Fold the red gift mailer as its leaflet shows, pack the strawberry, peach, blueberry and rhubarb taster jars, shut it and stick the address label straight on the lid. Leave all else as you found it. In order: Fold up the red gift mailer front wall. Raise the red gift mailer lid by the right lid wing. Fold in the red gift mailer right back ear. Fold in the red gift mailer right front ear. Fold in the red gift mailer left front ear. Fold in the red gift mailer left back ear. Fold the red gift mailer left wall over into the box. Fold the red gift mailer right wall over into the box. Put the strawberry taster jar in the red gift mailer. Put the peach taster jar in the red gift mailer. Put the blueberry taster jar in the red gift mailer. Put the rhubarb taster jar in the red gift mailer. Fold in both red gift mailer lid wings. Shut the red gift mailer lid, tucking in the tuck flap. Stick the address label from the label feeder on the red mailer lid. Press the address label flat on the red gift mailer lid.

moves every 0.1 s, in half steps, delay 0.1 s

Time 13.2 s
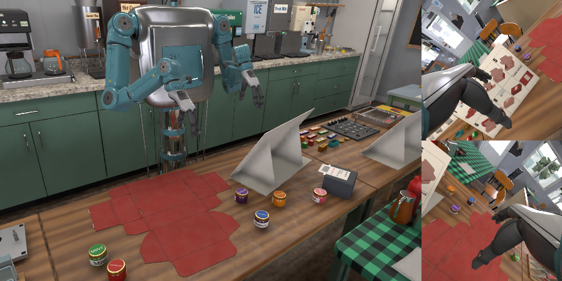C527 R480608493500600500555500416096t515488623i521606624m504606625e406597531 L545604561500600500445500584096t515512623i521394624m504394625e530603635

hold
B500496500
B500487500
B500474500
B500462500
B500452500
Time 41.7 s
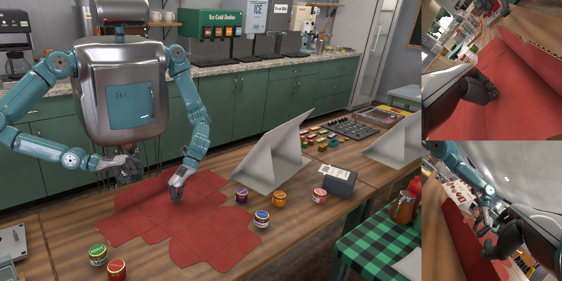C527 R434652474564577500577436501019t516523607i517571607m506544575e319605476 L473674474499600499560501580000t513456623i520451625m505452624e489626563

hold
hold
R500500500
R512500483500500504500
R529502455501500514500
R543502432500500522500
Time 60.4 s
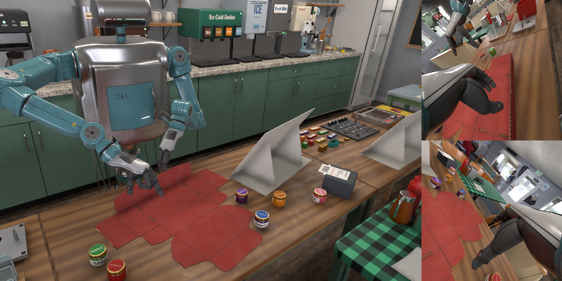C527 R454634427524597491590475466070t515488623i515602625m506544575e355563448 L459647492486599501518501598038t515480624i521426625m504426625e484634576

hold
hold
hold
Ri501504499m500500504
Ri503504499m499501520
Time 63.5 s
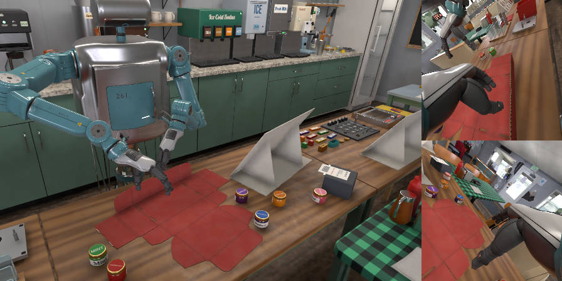C527 R460631431529596498587473458096t515488623i521606624m504606625e357567449 L459646492486599501518501598038t515480624i521426625m504426625e484633576

R545478527530518485500e515548506
R544474525534522483500e515550508
R542474520538524484500e515556510
R537476516540526484500e515562514
R529474509544528482500e510564517
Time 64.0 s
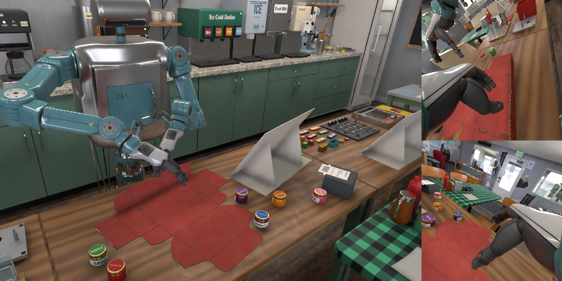C527 R472625438542589517574477437096t515488623i521606624m504606625e362579450 L459646492486599501518501598038t515480624i521426625m504426625e484634576

R518476502548530483500e508566523
R509482495554532486500e505568525
R498488484556534486500e503568528
R488496477556536488500e499568532
R475504469558536488500e496566536
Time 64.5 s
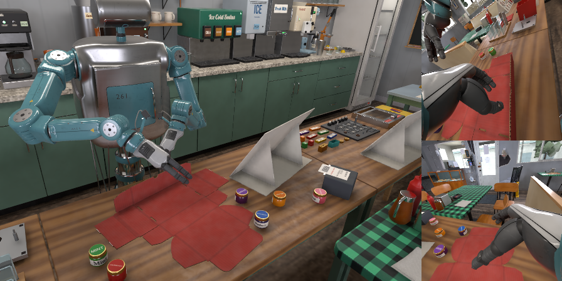C527 R477619439562569539551502414096t515488623i521606624m504606625e364596456 L459646492486599501518501598038t515480624i521426625m504426625e484634576

R465512466558534488500e492564539
R454522461557534490500e490560541
R448530462557534492500e487556543
R441538464553532493500e485550543
R437542467549530493500e484546541
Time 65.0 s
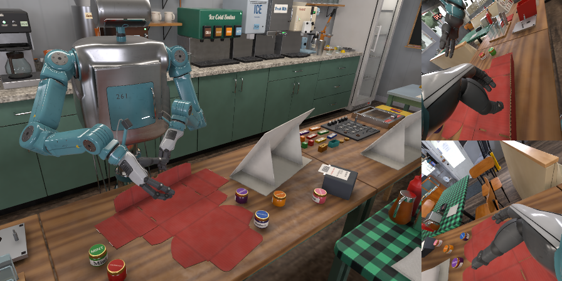C527 R468622430580539545526545414096t515488623i521606624m504606625e361612466 L459646492486599501518501598038t515480624i521426625m504426625e484634576

R435544471547528495500e484540541
R436544475543526496500e486536537
R442542480536522498500e487530533
R447538486530520497500e487524529
R457532489524516497500
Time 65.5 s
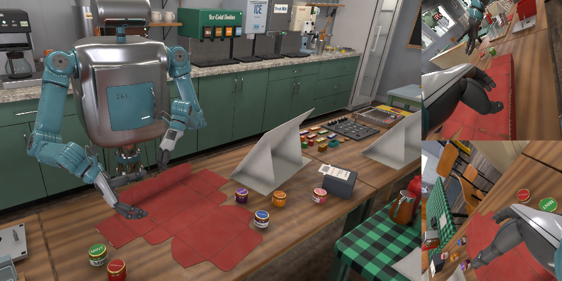C527 R452632423592519535510575435096t515488623i521606624m504606625e357622476 L459646492486599501518501598038t515480624i521426625m504426625e484634576

R465524492518512498500e492512519
R476516496512508499500
R490508499506504501500
R498502500
hold
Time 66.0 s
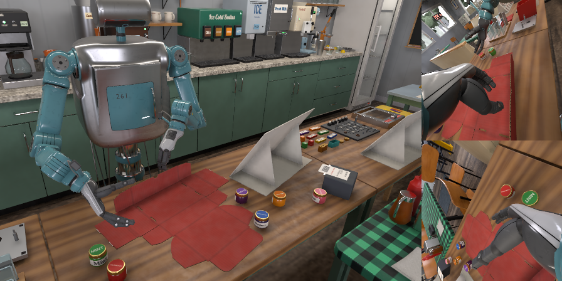C527 R444638421595512528505584446096t515488623i521606624m504606625e355625480 L459646492486599501518501598038t515480624i521426625m504426625e484634576

hold
R500500500
hold
L500500500500494502500
L496502500502480504500
L494504497504470504500e492504503
L492506497504466504500e496504502
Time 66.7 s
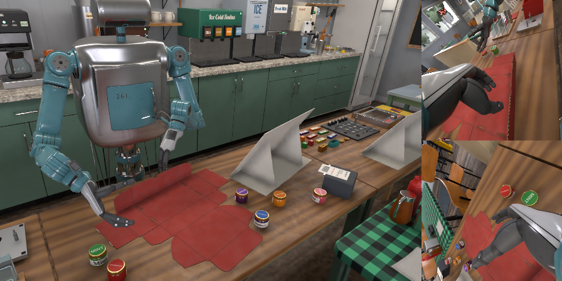C527 R444638421595512528505584446096t515488623i521606624m504606625e355625480 L458647492484599501509501600038t515480624i521426625m504426625e483634577

L494506497503464506500t500501500i500499500m500499500e492504501
L492506499503464506500e490504499
L490506497503466506500e496500498
L492506497503466506500e501498494
L492506497503466506500e499498492
